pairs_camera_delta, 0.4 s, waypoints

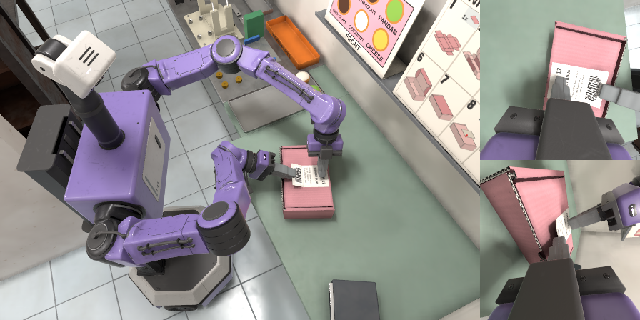R 156 41 1057, 94 25 25, 34 -48 -81, 0. L 249 35 1049, 6 80 59, -100 2 8, 0. Base. Camera 1018, -8 -52 -85

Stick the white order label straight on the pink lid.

R: position x=-1 y=+1 z=+1 rotation rx=+0.0 ry=-0.1 rz=+0.0 grip=-1 | L: position x=+0 y=+3 z=+6 rotation rx=-0.1 ry=+0.1 rz=-0.1 | base forward=+0 left=+0 turn_left=+0.0
